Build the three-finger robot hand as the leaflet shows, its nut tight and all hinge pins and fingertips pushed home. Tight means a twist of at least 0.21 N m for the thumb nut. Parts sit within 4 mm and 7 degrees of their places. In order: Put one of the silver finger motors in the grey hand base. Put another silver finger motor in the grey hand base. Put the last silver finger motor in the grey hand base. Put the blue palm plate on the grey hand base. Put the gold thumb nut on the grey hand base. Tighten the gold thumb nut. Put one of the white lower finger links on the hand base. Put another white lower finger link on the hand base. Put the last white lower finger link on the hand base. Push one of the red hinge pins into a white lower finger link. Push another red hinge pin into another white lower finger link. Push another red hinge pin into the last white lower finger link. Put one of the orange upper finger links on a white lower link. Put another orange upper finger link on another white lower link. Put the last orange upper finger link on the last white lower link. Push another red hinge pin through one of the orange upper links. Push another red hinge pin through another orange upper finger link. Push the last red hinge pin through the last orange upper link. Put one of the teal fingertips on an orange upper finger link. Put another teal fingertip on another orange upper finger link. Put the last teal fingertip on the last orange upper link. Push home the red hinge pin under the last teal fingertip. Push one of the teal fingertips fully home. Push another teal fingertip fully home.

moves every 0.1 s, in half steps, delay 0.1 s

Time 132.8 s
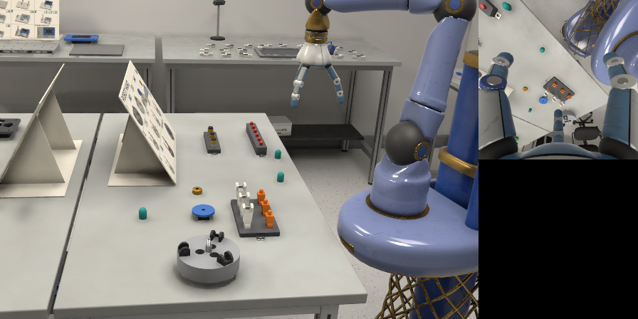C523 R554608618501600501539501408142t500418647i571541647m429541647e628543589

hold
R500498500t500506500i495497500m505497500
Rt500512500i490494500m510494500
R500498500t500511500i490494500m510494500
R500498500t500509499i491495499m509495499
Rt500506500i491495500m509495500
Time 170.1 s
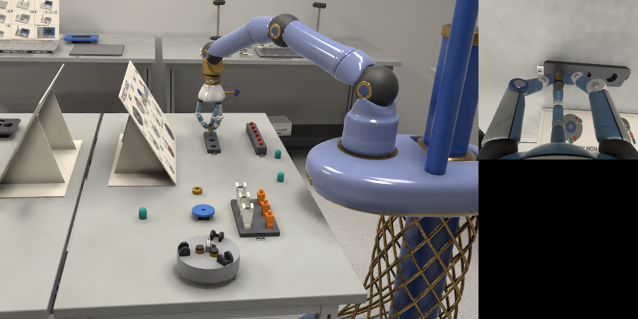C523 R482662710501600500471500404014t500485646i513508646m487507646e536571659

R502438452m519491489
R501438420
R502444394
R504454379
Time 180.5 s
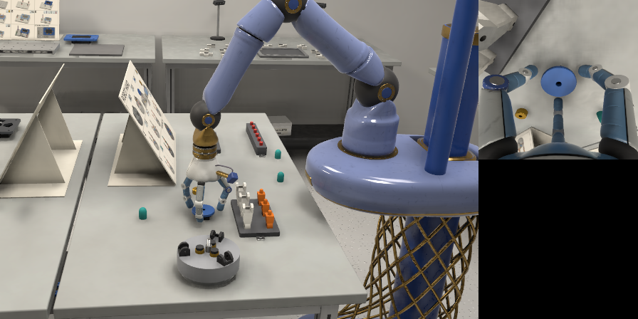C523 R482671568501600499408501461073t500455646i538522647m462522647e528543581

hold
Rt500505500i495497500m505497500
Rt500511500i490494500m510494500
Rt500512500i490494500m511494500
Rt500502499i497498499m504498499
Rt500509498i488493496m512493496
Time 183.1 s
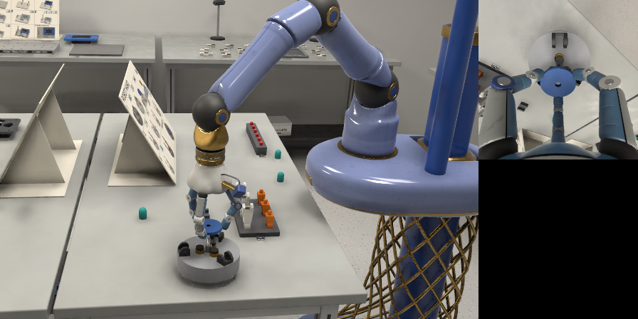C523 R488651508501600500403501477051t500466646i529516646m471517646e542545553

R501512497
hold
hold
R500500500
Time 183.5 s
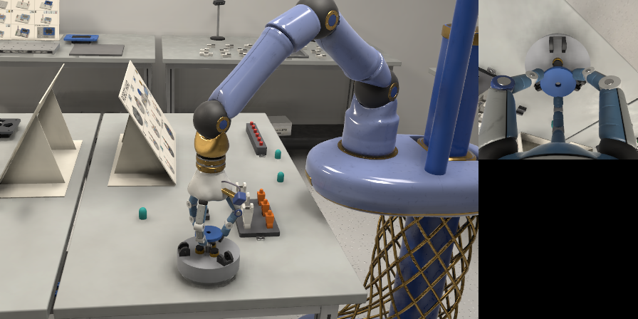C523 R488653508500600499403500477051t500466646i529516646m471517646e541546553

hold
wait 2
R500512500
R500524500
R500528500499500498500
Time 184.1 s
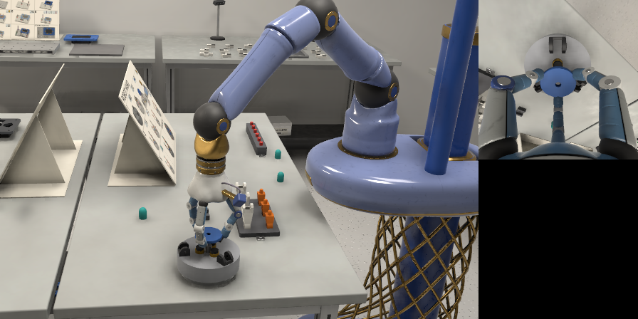C523 R488655508501600499403500477051t500466646i529516646m471517646e541547552

R501522502
R501514502
R500506500
hold
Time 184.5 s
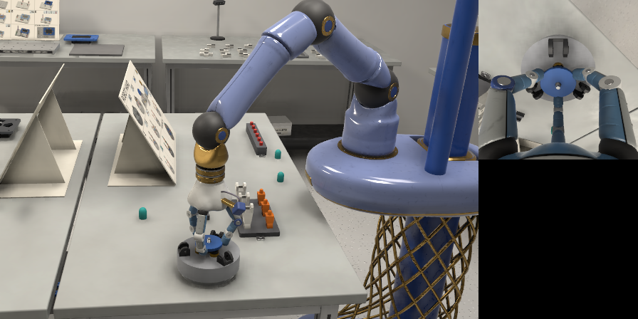C523 R488659508501600499403501477051t500466646i529516646m471517646e539549552

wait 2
R500502500t500511497i486492495m514492495
Rt500501500i499500500m501500500
Rt500499500i501500500m499500500
Rt500498500i501501500m499501500
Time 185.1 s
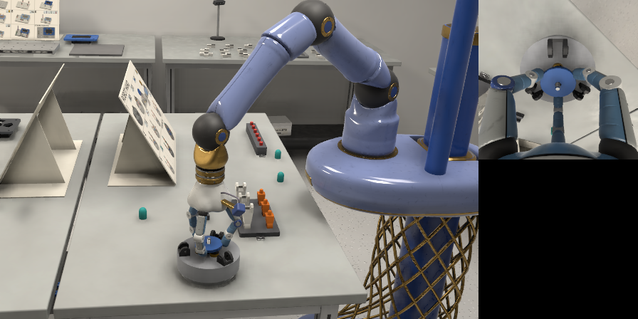C523 R488659508501600499403501477055t500465646i531517646m469518646e539549551

Rt500498500i501501500m499501500
Rt500498500i502501500m498501500
Rt500497500i503502500m497502500
hold
Rt500498500i503502500m497501500
R501490502t500498500m498501500
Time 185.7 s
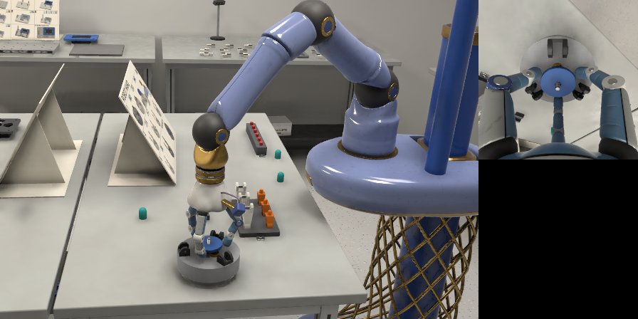C523 R488659508501600499403501477062t500461646i534520646m466520646e539549551

R502472503
R500456516502496499500
R497452537502490499500
R492458561500476500500
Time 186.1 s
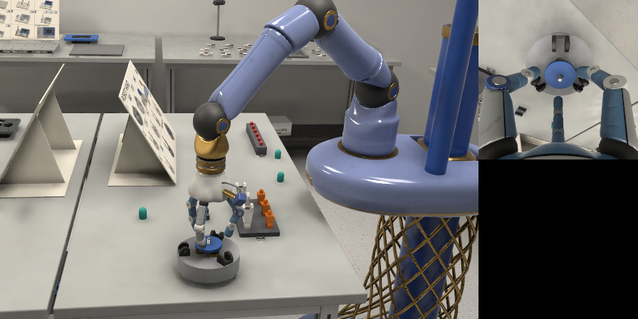C523 R488652511501600499403501474065t500460646i535520646m465520646e541544555

R489466579500460500500
R486476590500444500500
R484484601502432499500
R485490603502430499500
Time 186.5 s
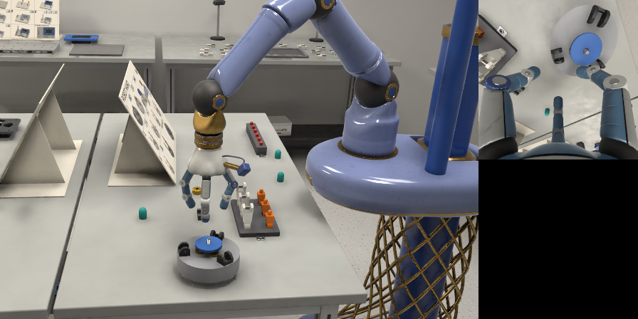C523 R486646529501600499420500440065t500459646i535520646m465520646e540536568

R487494606500428500500
R488496608500428500500
R489500609502428499500
R488506608502428499500
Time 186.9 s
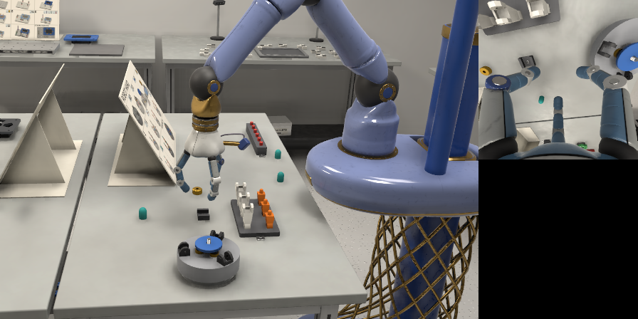C523 R484645551501600500460500408065t500459646i535520646m465520646e539532583

R487510603502428499500
R487512603500428500500
R487516603500430500500
R487520603500430500500
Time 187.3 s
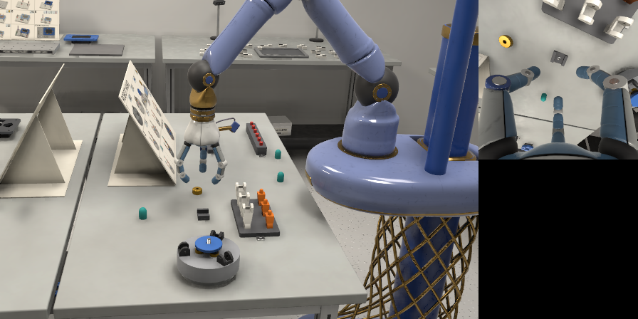C523 R482648573501600500511500401065t500459646i535520646m465520646e536531598

R489528602503430501500
R489534595503434501500
R489540586500440500500
R491546571500452500500
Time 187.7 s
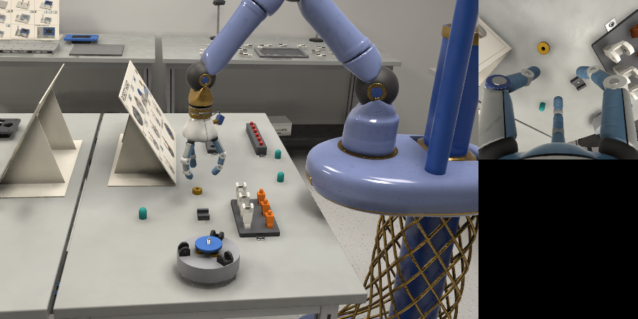C523 R480655594501600501556500417065t500459646i535520646m465520646e533535611

R493550558501468502500
R496548535501484502500
R497540518501494502500
R498528508
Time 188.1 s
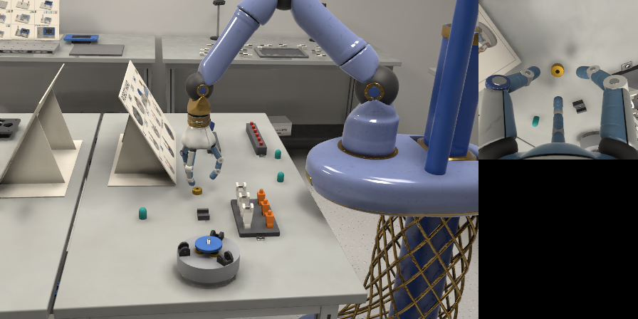C523 R479665603500600501568500427065t500459646i535520646m465520646e529542617

R499514503
R501504502500500500500
R502502499
hold
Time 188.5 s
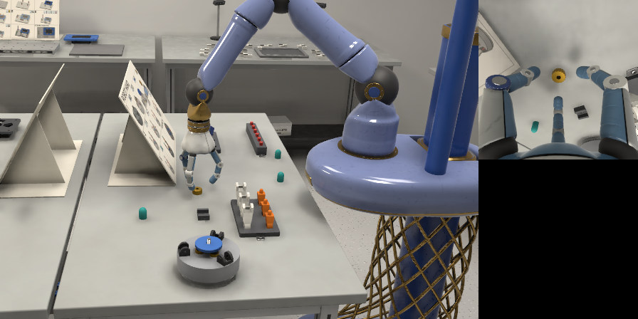C523 R479667603500600501568501427065t500459646i535520646m465520646e528543617

hold
hold
R500510500t500505500i496497500m504498500
R501522497t500510500i491495500m509495500
R501526497t500508500i493496500m507496500
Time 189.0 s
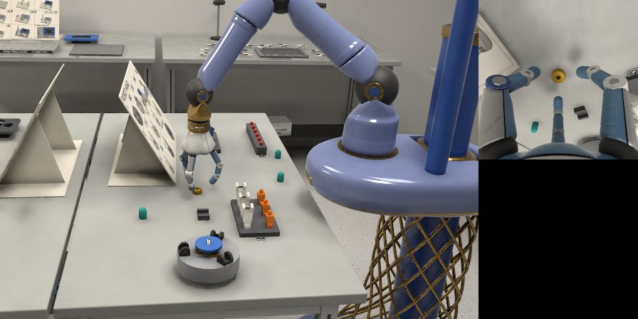C523 R479669603500600501568501427061t500462646i534519646m466519646e526544617

R500522500t500506499i491495498m509495498
R501514502t500500501i499500500m501500500
R500508500t500502500i498498500m503498500
Rt500512496i486492495m514492495
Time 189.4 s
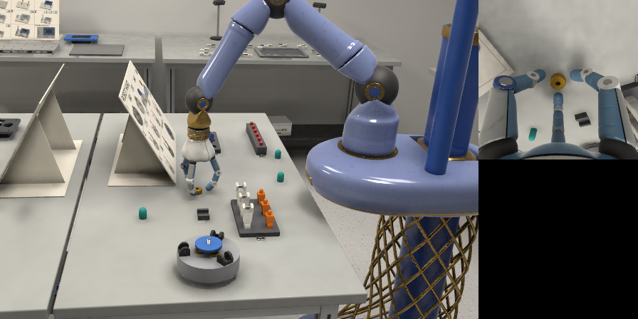C523 R479673603500600501568501427045t500468646i526515646m474515646e525546617

Rt500502500i500500501m500500501
Rt500505499i494497498m506496498
Rt500495503i506504503m494503503
R500500500
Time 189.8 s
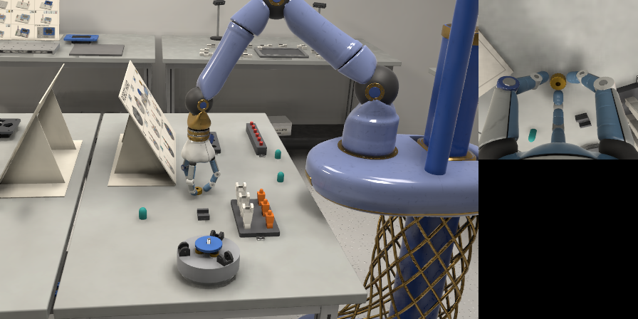C523 R479673603500600501568501427033t500474645i521512645m479512645e525546617

Rt500497501
Rt500502500i499499501m501499501
Rt500509500i493496500m507496500
Rt500505500i497498500m503498500
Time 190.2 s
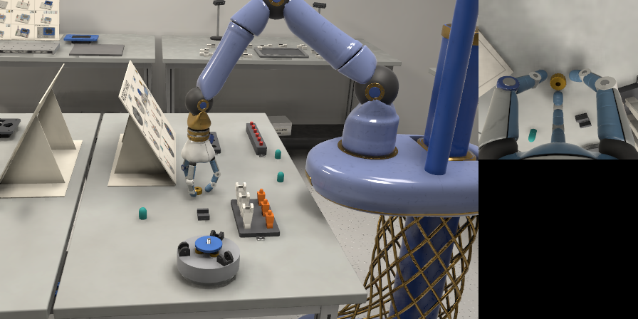C523 R479673603500600501568501427038t500473647i524514647m477513647e525546617

Rt500505498i493496497m507496497
Rt500502500i498499500m502499500
Rt500504500i497498500m504498500
Rt500499500i500500501m500500501
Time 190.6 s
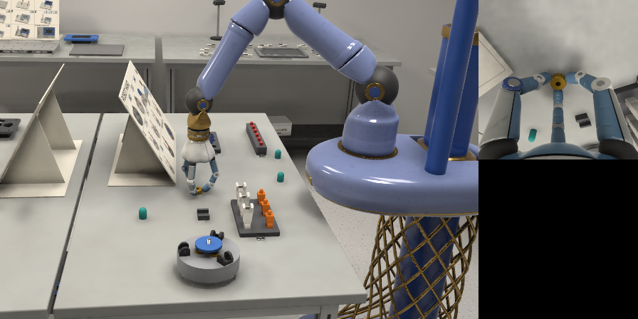C523 R479673603500600501568501427026t500479646i518511646m482510646e525546617

Rt500505497i493495496m508496496
Rt500510495i486492492m515492492
Rt500513494i483490490m517490490
R500496500i484492491
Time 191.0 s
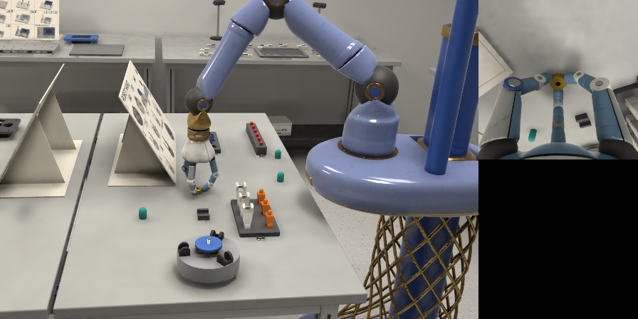C523 R479673603500600501568501427022t500480645i517509645m484509645e525546617

R501478497
R502456492500498500500m514491492
R504436476500490500500e530460484
R504424453500482500500
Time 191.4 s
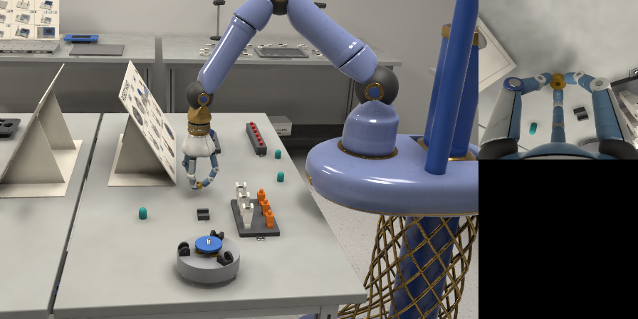C523 R479665601500600501570501429022t500480645i517509645m484509645e529541615

R510422419500472500500
R514428396499462498500
R516438379501456497500
R514448372501456497500
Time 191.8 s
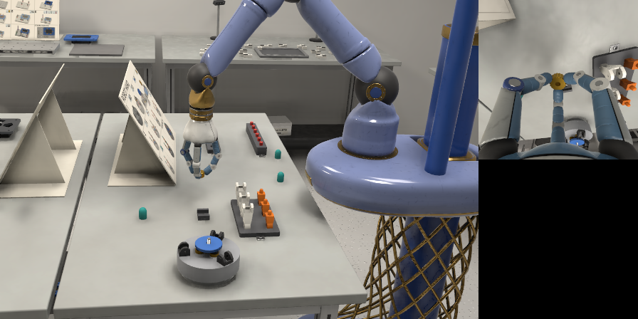C523 R482650581500600501586501448022t500480645i516509645m484509645e535534607

R514458368500456500500
R518466366500456500500
R517474369499456498500
R517480369499456498500
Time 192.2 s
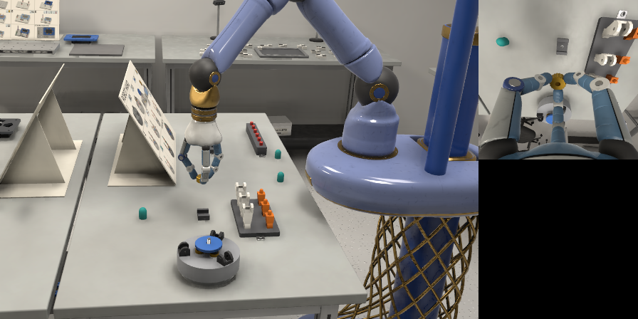C523 R485643554499600502598501478022t500480645i516509645m484509645e534534597

R518486366497456499500
R518492366498456501500
R514502372498458501500
R511512382500464500500
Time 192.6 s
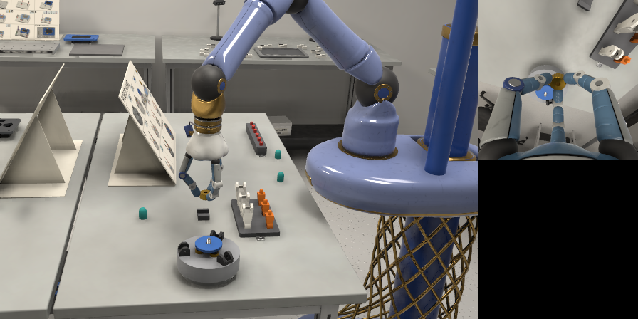C523 R489641527499600501600500510022t500480645i516509645m484509645e529541583

R511526402498474501500
R510536427498484501500i485493492m514490491
R508538458
R503534482
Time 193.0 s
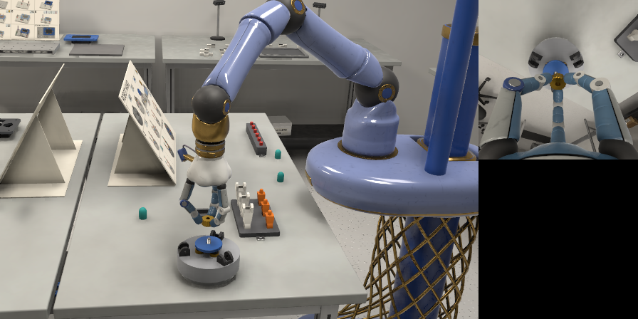C523 R491647511500600502597500523022t500480645i516509645m484509645e526550572

R501522495498500501500
R502510499
hold
hold
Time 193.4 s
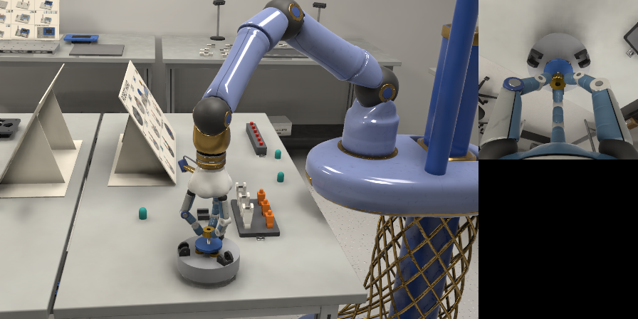C523 R491651510499600501597501523022t500480645i516509645m484509645e525551571

hold
hold
R499508503
R500514504
R499518503
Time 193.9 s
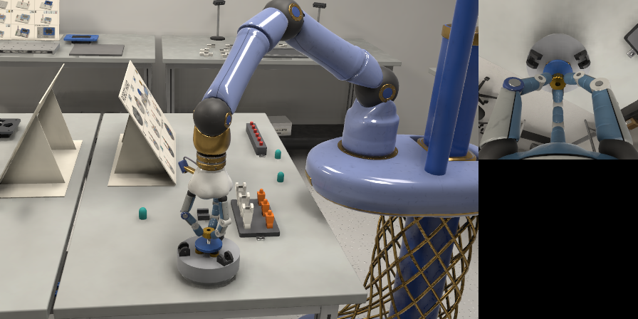C523 R491652511499600501597501523022t500480645i516509645m484509645e525552571

R500516500500504500500
R500512500500526500500
R501510497500556500500
R502510499500586500500i485493493m513491494
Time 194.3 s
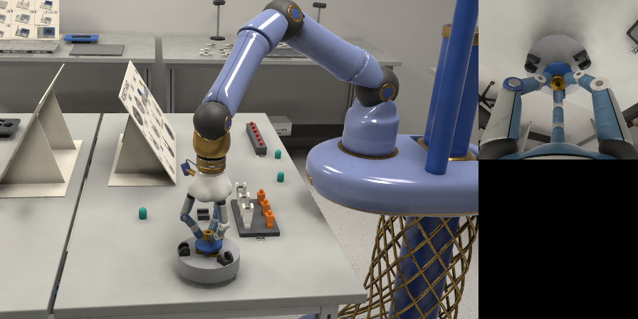C523 R491653510499600501600501505021t500480645i517509645m485509643e525552570

R502508499500610500500
R499504503500620500500
R499500503500622500500m514490492
R501500502500622500500
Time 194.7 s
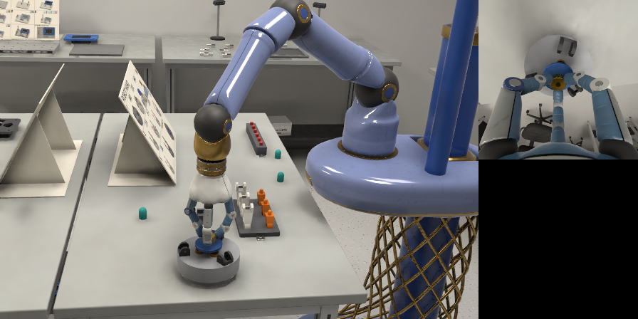C523 R491654509500600501571501429022t500481645i516510645m484509645e530549565

R501500502500622500500
R501500502500622500500
R501500502500620500500m515489491
R501500502500622500500
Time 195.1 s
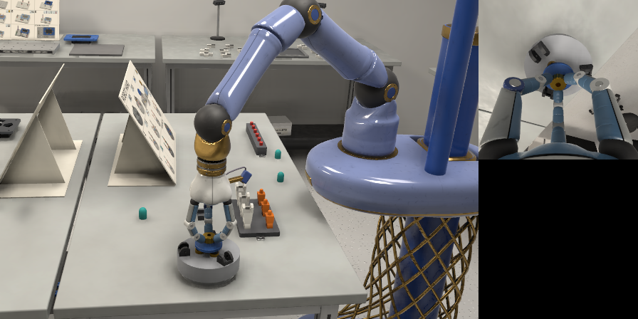C523 R490654507500600500491500400022t500481645i516510645m484509645e535547560

R501500502500622500500
R501500502500622500500
R501500502500622500500
R501500502500622500500
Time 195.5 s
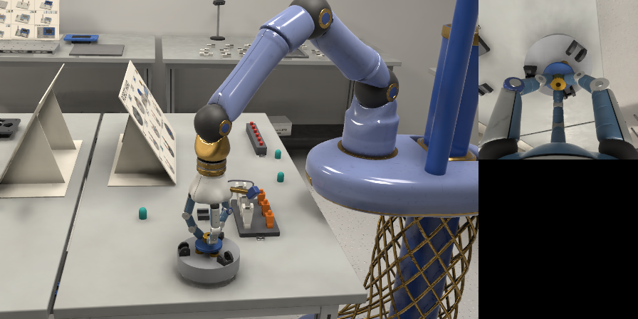C523 R489654507500600500417500444022t500481645i516510645m484509645e539547554

R501500502500620500500
R501502502498620501500
R501502502498622501500
R501500502500622500500
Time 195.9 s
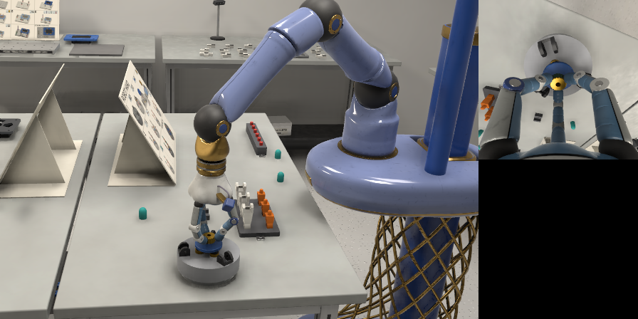C523 R488655509500600499404500528022t500481645i517509645m484509645e544547549

R503502501500622500500
R503502501500622500500
R501500502500618500500
R500500500500596500500
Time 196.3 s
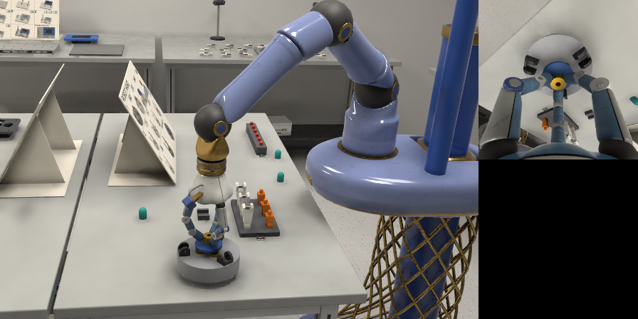C523 R488655510499600499460501592022t500481645i517509645m484509645e549549544

R500500500500572500500
R500500500500538500500
hold
hold
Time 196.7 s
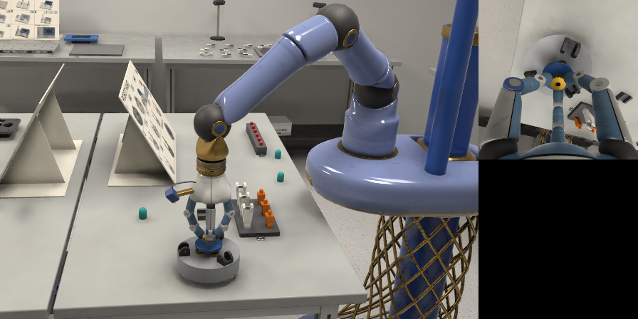C523 R489655511499600499493501600022t500481645i516509645m484509645e550550542

R500500500500496500500t500509496i488495494m511492494
R500500500500488500500t500503499i496498498m504497498
R500500500500466500500t500499500i501500500m499500500
R500500500500442500500t500499500i501500500m499501500
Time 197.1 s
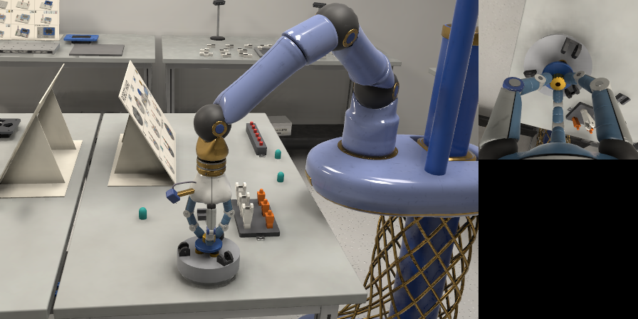C523 R488654511499600499482501598024t500480645i517510645m483509645e550549542

R500502500500412500500t500498500i502500500m499501500
R500500500500390500500t500498500i502500500m499501500
R498500501500382500500t500496500i503501500m497502500
R499498503500378500500t500498500
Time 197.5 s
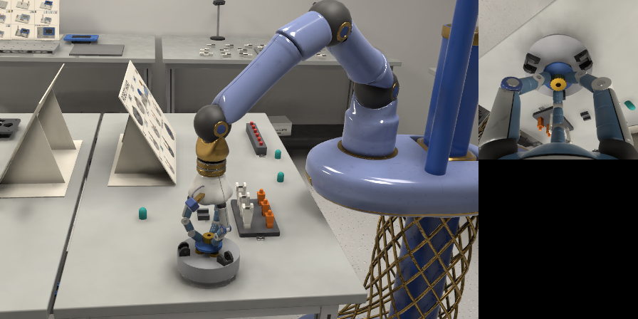C523 R488655509499600499421500561029t500477645i520511645m481510645e546548547

R500500500502380499500t500498500i503502500m497502500
R500498500502378499500t500498501i503502501m497502501
R500500500500380500500t500497501i503502501m497502501
R500500500500378500500t500497501m497502501
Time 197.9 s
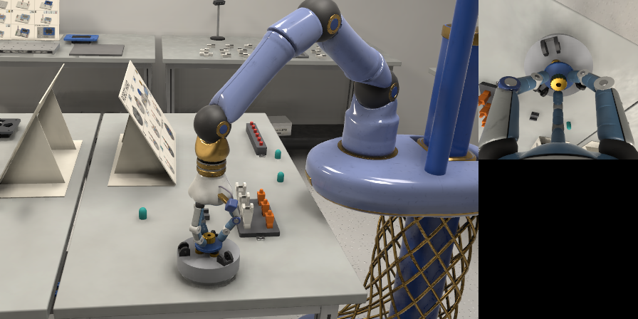C523 R488655508500600500403500478036t500474646i523513646m477513646e541547552

R500500500500380500500
R500498500502380499500
R501498502502378499500i501501500
R501500502499378498500
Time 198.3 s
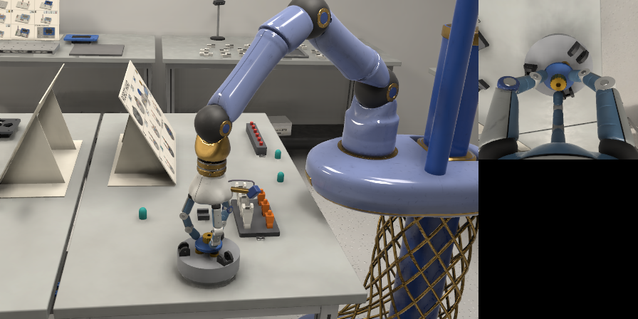C523 R490655507500600501455501411039t500472646i524514646m476514646e536547558

R500500500499380498500
R500500500500378500500e482506520
R500500500502380499500
R502500499502378499500
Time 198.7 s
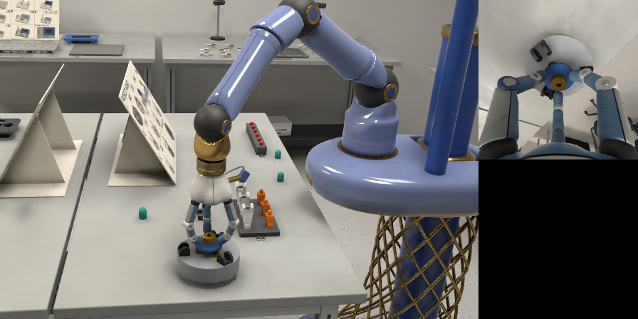C523 R491655508500600501540501408040t500472647i525514646m476514646e532548562

R500500500500380500500
R500500500500378500500
R501500502500380500500
R501500502500384500500
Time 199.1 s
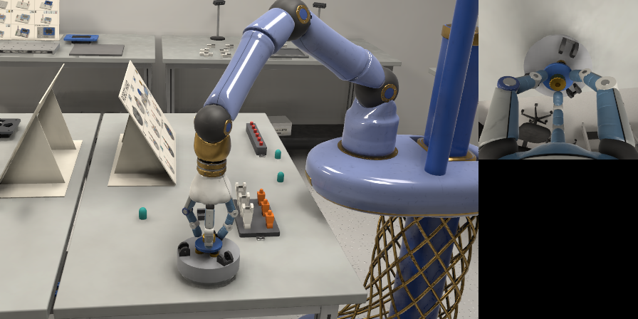C523 R491655509499600501596501472040t500472647i525514646m476514646e527551568

R499500503500402500500
R501500502500428500500
R500500500500456500500
R500500500500478500500
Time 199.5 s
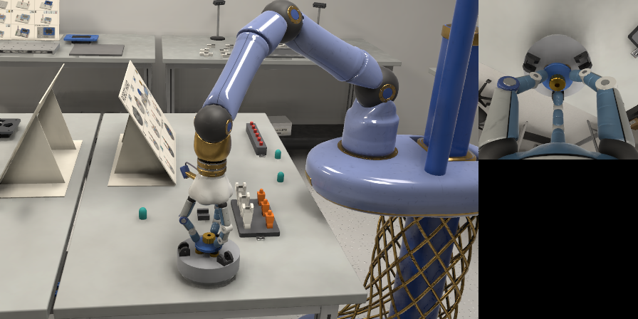C523 R491655511499600501596501527040t500472647i525514646m476514646e524553571

hold
hold
Rt500503500i498499500m502499500
Rt500508500i493496500m507496500
Rt500511500i490494500m510495500
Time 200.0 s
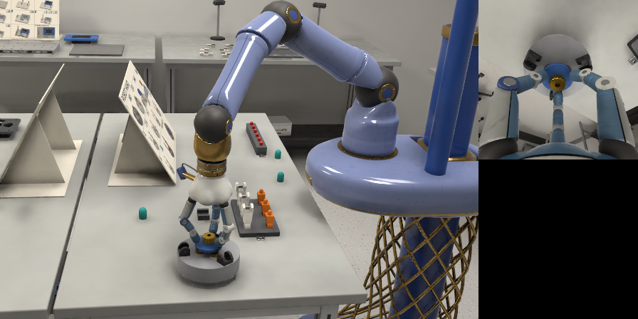C523 R491655511499600501595501530038t500473647i524514646m476513647e524553571

Rt500501499i498499499m502499499
Rt500505498i494496497m507496497
Rt500509495i490494494m512493493
R498500501500504500500t500509497i491495496m511494495
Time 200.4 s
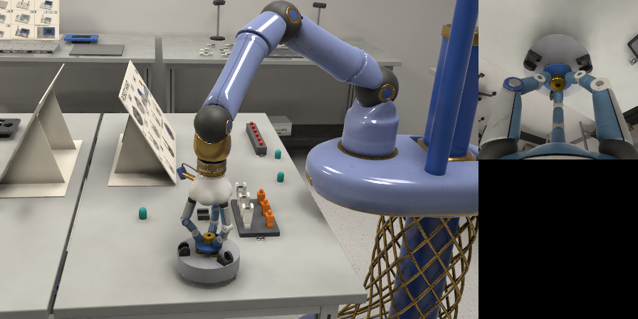C523 R491655511499600501595501530025t500479646i517510645m482510646e524553571

R500498500500524500500t500506498i494497498m508496497
R499498498500550500500t500507497i493496497m509495496
R500500500500580500500m509494496
R500500500500602500500t500508497i490495496m509493495
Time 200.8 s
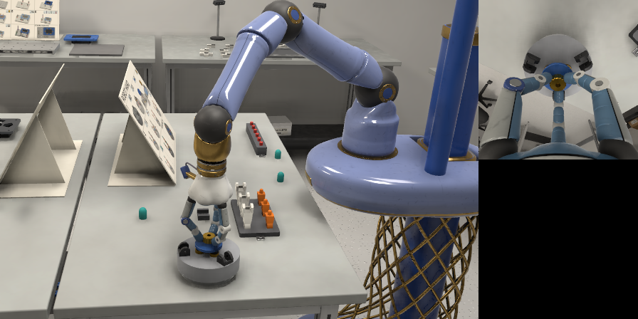C523 R491655510499600501600501506023t500480646i517509645m484511646e526552569

R500498500500612500500t500509496i489495494m510491494
R500498500500612500500t500510496i487494494m512490493
R500498500498612501500t500511495
R500498500498614501500
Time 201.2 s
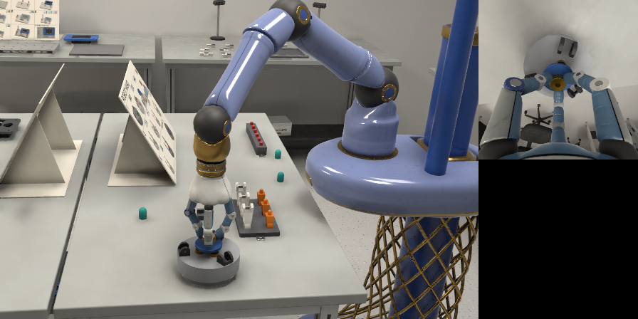C523 R491655509500600501574501432022t500481646i516509645m484510645e530549564

R500498500500614500500
R500498500500614500500
R500498500500614500500
R500498500500614500500
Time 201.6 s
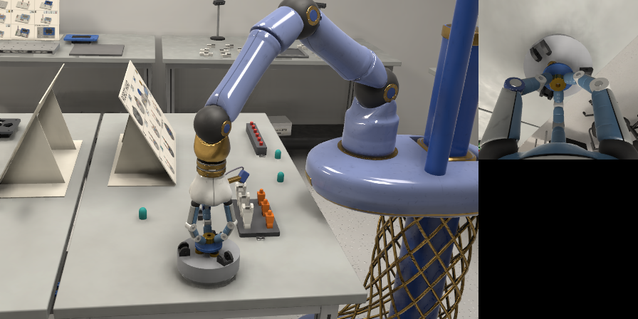C523 R490655507500600501500501400022t500481646i516509645m484510645e535548559

R500496500500612500500
R500496500500612500500
R500496500500612500500
R500496500500614500500
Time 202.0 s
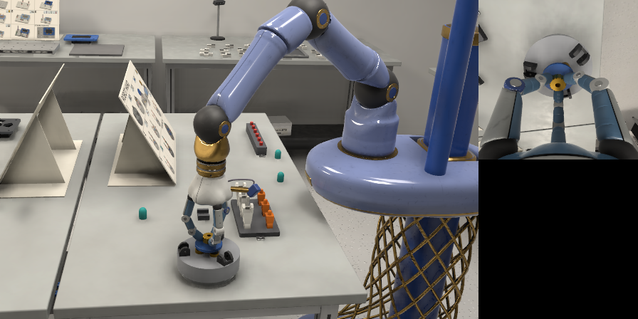C523 R489655507501600500427501432022t500481646i516509645m484510645e539547554

R500498500499612503500
R501498502499614503500
R501498502500612500500
R501498502500614500500
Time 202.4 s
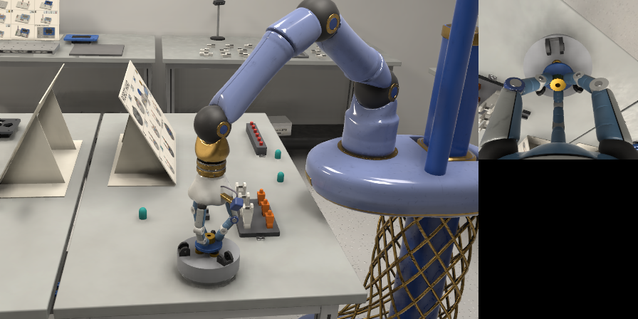C523 R488655508500600499400500506022t500481646i516509645m484510645e543548549

R500498500500614500500i487494493m512490493
R500498500500614500500
R502498499500614500500
R502498499501610502500
